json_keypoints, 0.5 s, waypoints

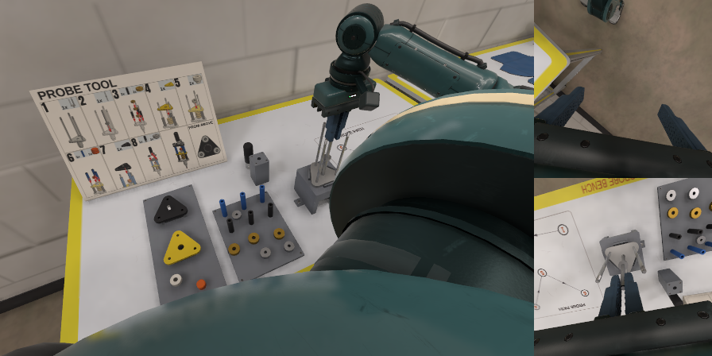R 292 -467 1026, 0 0 -100, 34 94 0, 7. L 278 361 982, 0 -1 -100, -29 96 0, 110. Base. Head -45 49. Camera 85 -55 1374, 47 -47 -75, -70 -71 0
{"right": {"points": [291.2, -466.2, 1145.9, 286.9, -479.2, 1026.0, 296.1, -453.8, 1025.9]}, "left": {"points": [277.9, 361.1, 1102.5, 259.1, 422.7, 982.2, 296.8, 298.3, 982.8]}, "base": [0.0, 0.0, 0.000], "head": [-0.781, 0.848]}

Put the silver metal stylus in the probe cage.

{"right": {"points": [291.0, -466.2, 1132.7, 288.0, -476.1, 1012.7, 294.9, -456.9, 1012.7]}, "left": {"points": [277.9, 361.2, 1102.5, 259.1, 422.8, 982.1, 296.8, 298.4, 982.8]}}
